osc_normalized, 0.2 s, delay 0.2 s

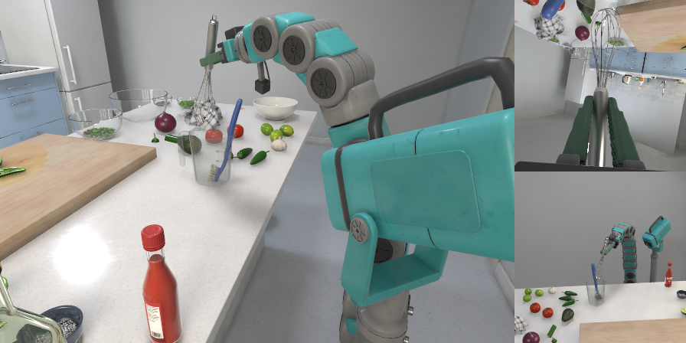R 514 146 1245, 94 20 -27, -23 97 -8, 19. Camera -230 435 1332, 79 -44 -42, -48 -88 2

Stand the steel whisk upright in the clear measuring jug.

[0.059, 0.031, -0.190, -0.068, 0.091, -0.012, 1.00]
